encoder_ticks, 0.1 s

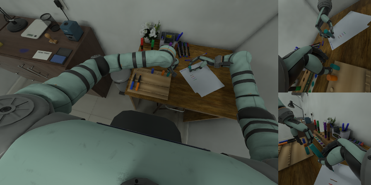R joints 39 37 -13 65 127 -95 9, 525 -208 83, -45 60 -66, 79 61 2, 10, tips 13 26 104, 17 49 105, 3 49 104. L joints 64 18 -62 90 55 -81 66, 494 -89 78, 0 1 -100, -81 59 0, 25, tips 12 -20 105, 20 -58 105, 5 -58 105. Torso joints 230. Base. Camera 126 12 577, 33 11 -94, 22 -97 -3
2496,2468,1898,2787,3490,971,2145,10,13,26,104,17,49,105,3,49,104,2773,2249,1346,3068,2676,1128,2801,25,12,-20,105,20,-58,105,5,-58,105,230,0,0,2048

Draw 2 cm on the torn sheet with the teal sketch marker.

2499,2469,1902,2754,3497,965,2136,0,14,36,101,17,42,102,3,46,103,2769,2247,1344,3065,2670,1135,2799,26,12,-20,105,20,-58,105,5,-59,105,230,0,0,2048
